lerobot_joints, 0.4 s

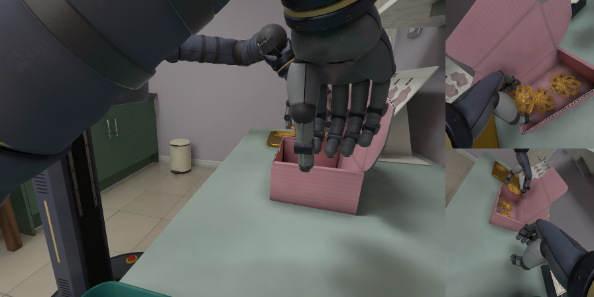R joints 39 36 -9 97 75 -98 -37, 540 -252 943, 4 8 -100, 43 90 9, 36, tips 15 21 124, 22 72 126, 4 72 125, -12 73 122, -28 75 109. L joints 87 31 -91 104 52 -72 68, 572 54 922, 1 0 -100, -98 20 -1, 74, tips 14 -3 124, 21 -96 127, 4 -90 125, -13 -92 122, -28 -93 108. Torso joints 643. Base. Camera 496 -507 1011, -22 94 -27, 97 24 1
{"right_j1.pos": 38.9, "right_j2.pos": 35.6, "right_j3.pos": -8.5, "right_j4.pos": 96.8, "right_j5.pos": 75.5, "right_j6.pos": -97.7, "right_j7.pos": -37.5, "right_grip.pos": 38, "right_thumb_x.pos": 14.8, "right_thumb_y.pos": 21.2, "right_thumb_z.pos": 124.4, "right_index_x.pos": 21.5, "right_index_y.pos": 72.4, "right_index_z.pos": 125.7, "right_middle_x.pos": 4.0, "right_middle_y.pos": 72.0, "right_middle_z.pos": 124.9, "right_ring_x.pos": -12.5, "right_ring_y.pos": 73.2, "right_ring_z.pos": 121.7, "right_little_x.pos": -27.8, "right_little_y.pos": 74.7, "right_little_z.pos": 109.3, "left_j1.pos": 86.9, "left_j2.pos": 31.5, "left_j3.pos": -90.9, "left_j4.pos": 104.5, "left_j5.pos": 52.4, "left_j6.pos": -71.8, "left_j7.pos": 67.9, "left_grip.pos": 77, "left_thumb_x.pos": 14.2, "left_thumb_y.pos": -3.5, "left_thumb_z.pos": 124.2, "left_index_x.pos": 20.8, "left_index_y.pos": -95.8, "left_index_z.pos": 127.1, "left_middle_x.pos": 3.8, "left_middle_y.pos": -89.7, "left_middle_z.pos": 125.4, "left_ring_x.pos": -12.7, "left_ring_y.pos": -91.9, "left_ring_z.pos": 121.6, "left_little_x.pos": -27.5, "left_little_y.pos": -92.5, "left_little_z.pos": 108.0, "t1.pos": 643.0, "forward.pos": 0.0, "left.pos": 0.0, "turn_left.pos": 0.0}

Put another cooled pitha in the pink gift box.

{"right_j1.pos": 38.2, "right_j2.pos": 35.5, "right_j3.pos": -8.5, "right_j4.pos": 96.6, "right_j5.pos": 75.2, "right_j6.pos": -97.1, "right_j7.pos": -38.0, "right_grip.pos": 38, "right_thumb_x.pos": 14.8, "right_thumb_y.pos": 21.2, "right_thumb_z.pos": 124.5, "right_index_x.pos": 21.5, "right_index_y.pos": 72.5, "right_index_z.pos": 125.7, "right_middle_x.pos": 4.0, "right_middle_y.pos": 71.5, "right_middle_z.pos": 124.9, "right_ring_x.pos": -12.4, "right_ring_y.pos": 72.6, "right_ring_z.pos": 121.7, "right_little_x.pos": -27.8, "right_little_y.pos": 74.9, "right_little_z.pos": 109.3, "left_j1.pos": 85.7, "left_j2.pos": 18.8, "left_j3.pos": -90.7, "left_j4.pos": 98.6, "left_j5.pos": 49.3, "left_j6.pos": -78.4, "left_j7.pos": 76.9, "left_grip.pos": 62, "left_thumb_x.pos": 15.2, "left_thumb_y.pos": -7.5, "left_thumb_z.pos": 125.2, "left_index_x.pos": 21.0, "left_index_y.pos": -100.9, "left_index_z.pos": 125.5, "left_middle_x.pos": 4.8, "left_middle_y.pos": -85.7, "left_middle_z.pos": 125.4, "left_ring_x.pos": -12.6, "left_ring_y.pos": -90.2, "left_ring_z.pos": 122.0, "left_little_x.pos": -27.5, "left_little_y.pos": -92.6, "left_little_z.pos": 108.2, "t1.pos": 648.4, "forward.pos": 0.2, "left.pos": 0.0, "turn_left.pos": 0.0}
